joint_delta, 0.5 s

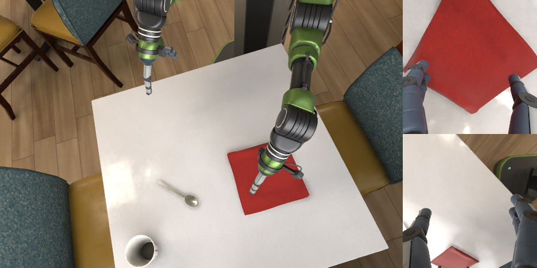R joints -19 8 116 -11 -85 -166, 525 -92 155, 0 0 -100, -100 -4 0, 126, tips 0 -75 146, 12 74 147, -12 74 147. L joints 15 19 81 18 -63 152, 635 334 41, 0 0 -100, 98 -18 0, 126, tips 0 75 145, 12 -74 147, -12 -74 147. Torso joints 607. Camera 886 342 879, -29 -27 -92, -48 87 -10

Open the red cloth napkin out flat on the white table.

R500501497499500500500t500500500i500500500m500500500 L501500450510548480500
